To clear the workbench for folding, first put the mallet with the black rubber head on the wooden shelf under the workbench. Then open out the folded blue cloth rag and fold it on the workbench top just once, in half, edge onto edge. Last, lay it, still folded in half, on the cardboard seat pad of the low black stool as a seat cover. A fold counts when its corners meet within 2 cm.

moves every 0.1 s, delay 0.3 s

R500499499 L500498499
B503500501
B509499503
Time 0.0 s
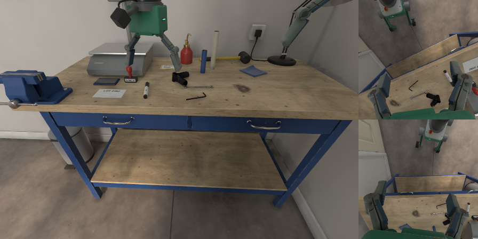C538 R561515315499600498405499530116e560453230 L482535351500600499404500529116e445456278 E517537

B518499506
B528498508
B538498511
R501499500 L501500500 B547497514
B554497517
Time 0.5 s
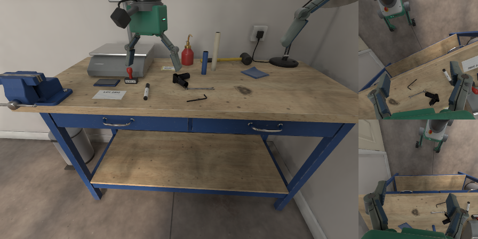C538 R561515315499600499405499530116e561453231 L482535351500600499404500529116e446457279 E517537

B560496518
B565496520
B569496521
B572497522
B574497522
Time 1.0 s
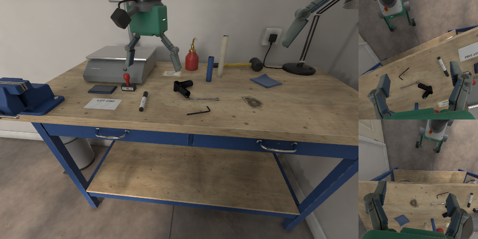C538 R561515315499600498405499530116e560453231 L482536351500600499404500529116e445457279 E517537

B574496523
B573496522
B570496521
B566497520
B560497519
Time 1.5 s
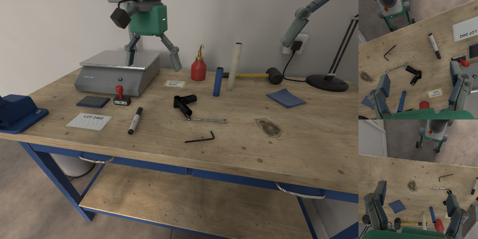C538 R561515315499600498405499530116e560453230 L482536351500600498404500529116e445456278 E517537

B554497517
B547497514
B538498511
B529498509
B520499506
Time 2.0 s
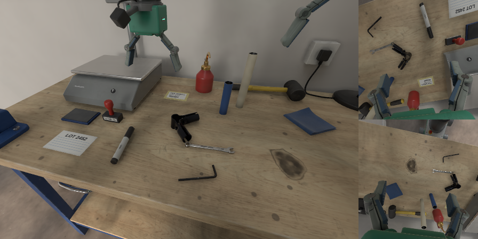C538 R561515315499600498405499530116e560453230 L482536351500600498404500529116e445456278 E517537

B510499503
hold
hold
hold
hold
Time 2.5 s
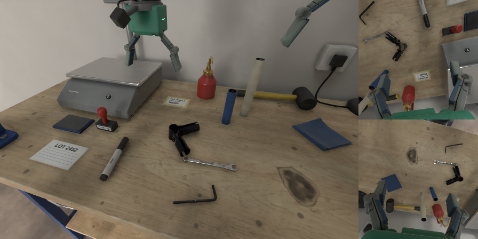C538 R561515315499600498405499530116e560453230 L482536351500600498404500529116e445456278 E517537

hold
E488502
E463506
R500498498 L500498498 E433511
E414514
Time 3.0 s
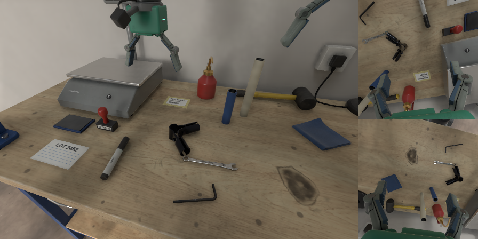C538 R560515315499600498405499530116e560453231 L481536351500600499404500528116e445456278 E517537

E416514
E440510
hold
hold
hold
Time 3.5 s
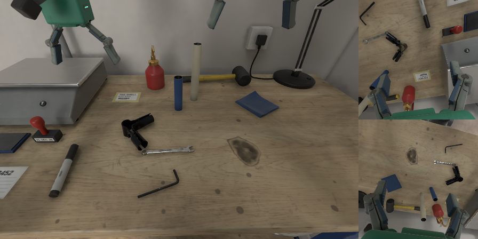C541 R524513332499600498400499494116e555451253 L438534337500600499400500492116e430455256 E496541

hold
hold
hold
R505502509502493499495
R510505520504485497490
R512507526505481497500
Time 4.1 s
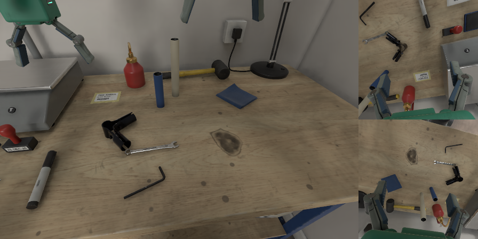C542 R519513333499600498401499489116e553451255 L433534334500600499401500487116e429455253 E493541

R512506526505481497491
R512506525506481497500
R513506525506481496495
R512506526506481496500
R512506526506481497495
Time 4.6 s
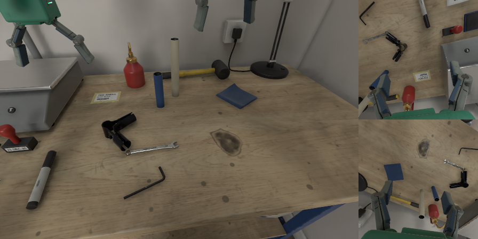C542 R525516345504600506408506460100e557453263 L433534334500600499401500487116e429455252 E493541

R512506525506481497500
R512505525506482497495
R512505525505482496500
R512506525505481496495
R512506525506481497500
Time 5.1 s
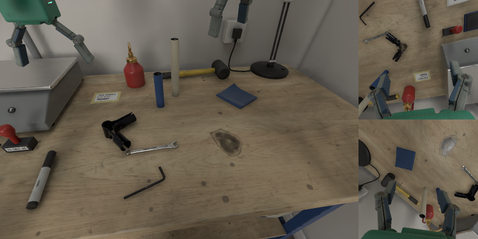C542 R531520359506598517427516433085e562456271 L433534334500600499401500487116e429455252 E493541

R512505525506482497495
R512505525506481497500
R511507525506481496494
R511507525506481497500
R511506525505482497495
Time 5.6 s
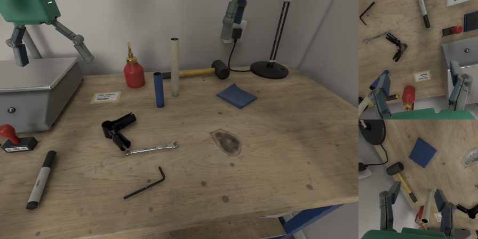C542 R537524373504596528455527415076e568460279 L433534334500600499401500487116e429455252 E493541

R512505525505482497500
R511506525506481496495
R510507524506481496500
R508507523506481497495
R506509522506481497500
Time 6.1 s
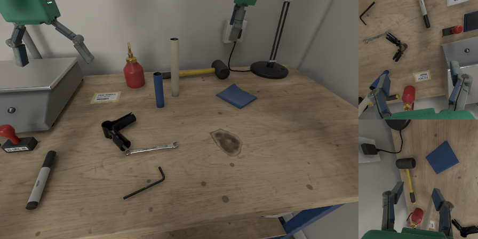C542 R542528387499593537487536408060e576466288 L433534334500600499401500487116e428455252 E493541

R505513521505482497500
R503520522504487498500
R500528524503492499500
R495538523
R490545521501499500503
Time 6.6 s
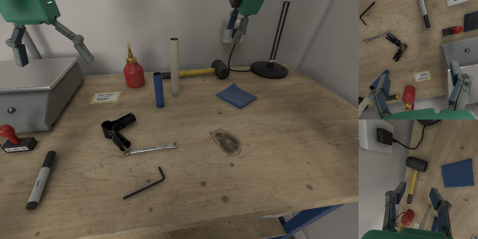C542 R545534399492590543517544412055e582475296 L433534334500600499401500487116e428455252 E493541

R487550519
R486548516
R491530509
R496510502501501500496
hold
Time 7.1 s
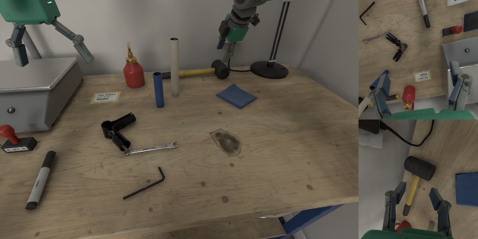C542 R541555410490589544521545413055e578486306 L433534333500600499401500487116e428455252 E493541

R499497497500500500500
R500498499500500500506
hold
hold
hold
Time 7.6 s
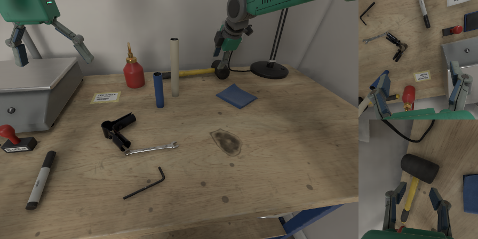C542 R540561412491589544520545413054e575491309 L433534333500600499401500487116e428455252 E493541

hold
hold
R499497498
R499496497
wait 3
R492507504500502500503
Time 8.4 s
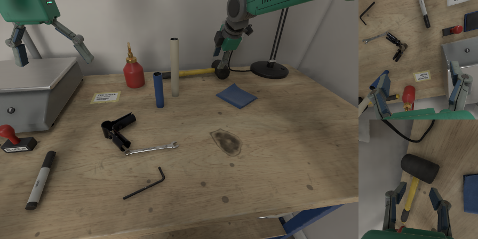C542 R540560411491589544520545413054e575491309 L433534333500600499401500487116e428455252 E493541

R483516510500504500497
R479522512500505500500
R483519512500505499500
R489517509501503499507
R494516508501501500500
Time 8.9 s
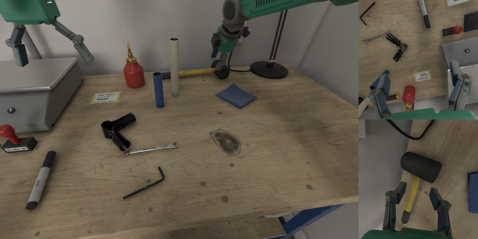C542 R535565414492589544517545412054e569497312 L433534333500600499401500487116e428455252 E493541

R498515507
R499514507
R499509503
hold
hold
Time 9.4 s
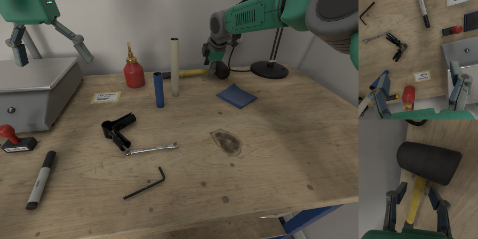C542 R531574420494589544514545412051e563508316 L433534333500600499401500487116e429455252 E493541

R500498499500500500460
R500498499500500500460
R500499498500500500460
R501498498501500500460
R501498498501500500474
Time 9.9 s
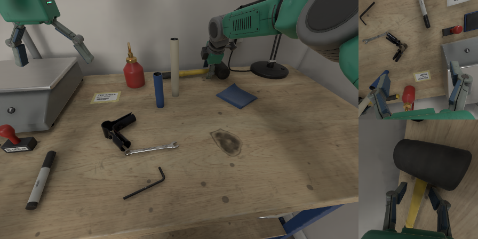C542 R531576421494589544514545412051e563509316 L433534333500600499401500487116e429455252 E493541

hold
R501497498500500500500
hold
hold
hold
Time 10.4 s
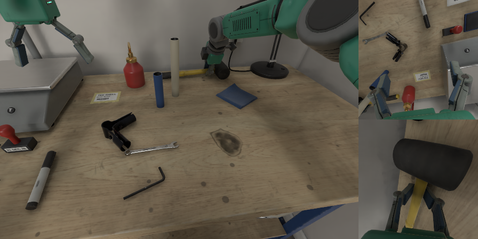C542 R531576420494589545514545412020e563509316 L433534333500600499401500487116e429455252 E493541

hold
hold
hold
R501496498
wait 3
R500484497
R500472497
R500464497
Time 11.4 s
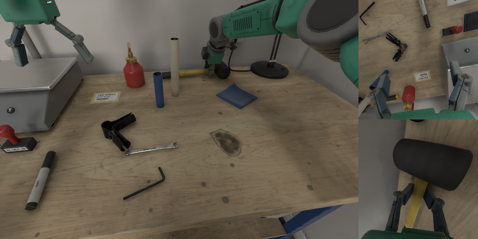C542 R531576420494589545514545412020e563509316 L433534333500600499401500487116e429454251 E493541

R500467496
R500477497
R500489498
hold
hold
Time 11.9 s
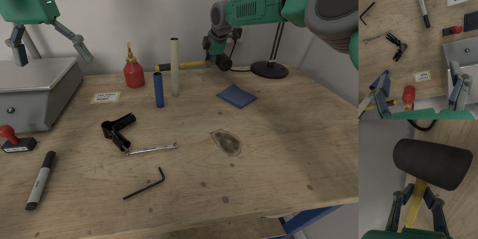C542 R532564420494589545514545412020e563503314 L433534333500600499401500487116e428454251 E493541

hold
hold
R500497497
hold
R500497497
hold
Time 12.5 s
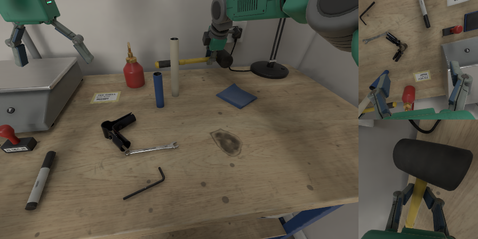C542 R531563420494589545514545412020e563504314 L433534333500600499401500487116e428454251 E493541

hold
R500474496 L490491493
R501451495 L481484487
R500434493 L475478482
R499438491 L475479481
R500441493 L476480484
R501445492 L476480486
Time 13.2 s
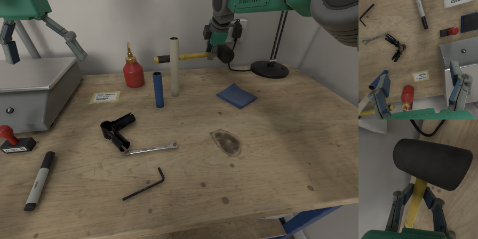C542 R532555420494589545514545412020e563500312 L430531331500600499401500487116e426453248 E493541

R503451485 L476479486
R505461476 L478480485
R509470467501501499500 L487487489
R512478461e532452471
R514486454500501500500e535455466
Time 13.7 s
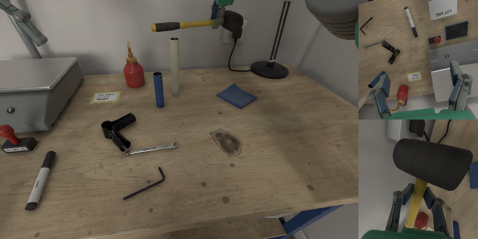C542 R532527417494589545514545412020e559497310 L417521324501600499401500487116e420450239 E493541

R515493449e534459462
R516497443499501500500e530461457
R515497441
R515497442499501499500
R515497443
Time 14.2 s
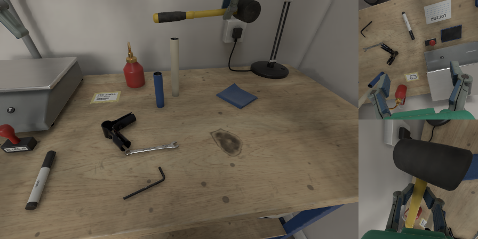C542 R537518397495589546512546412020e575470292 L414518322501600498401500487116e418450237 E493541

R516497444499501499500
R515497443
R515497444500501500500
R514499446499501500500e543502473
R514499447e570522493
